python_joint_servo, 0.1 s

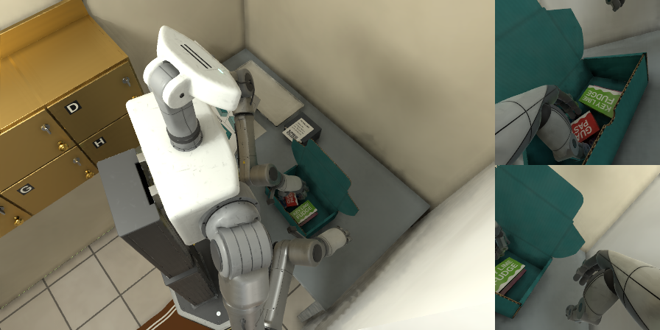R joints -16 40 -43 130 -19 -60 55, 385 -228 949, 14 1 -99, 99 8 14, 47, tips 13 19 134, 24 83 135, 6 83 135, -11 83 131. L joints 39 28 -109 106 -12 -73 108, 377 9 833, 0 -1 -100, -96 27 -1, 57, tips 13 -14 134, 25 -87 136, 7 -87 136, -11 -88 132. Torso joints 940. Base. Camera 13 -419 2146, 18 43 -89, 91 -42 -2
right.servo_j([-0.280, 0.694, -0.743, 2.270, -0.332, -1.041, 0.953])
right.gripper.move(0.047)
right.move_thumb(0.013, 0.019, 0.134)
right.move_index(0.024, 0.083, 0.135)
right.move_middle(0.006, 0.083, 0.135)
right.move_ring(-0.011, 0.083, 0.131)
left.servo_j([0.679, 0.491, -1.904, 1.845, -0.203, -1.280, 1.879])
left.gripper.move(0.057)
left.move_thumb(0.013, -0.014, 0.134)
left.move_index(0.025, -0.087, 0.136)
left.move_middle(0.007, -0.087, 0.136)
left.move_ring(-0.011, -0.088, 0.132)
torso.move(0.940)
base.move(0.000, 0.000, 0.000)

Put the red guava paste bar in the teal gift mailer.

right.move_thumb(0.013, 0.018, 0.134)
right.move_index(0.024, 0.083, 0.136)
left.servo_j([0.682, 0.496, -1.883, 1.897, -0.179, -1.344, 1.880])
left.move_thumb(0.012, -0.014, 0.134)
left.move_index(0.025, -0.086, 0.136)
left.move_ring(-0.011, -0.087, 0.132)
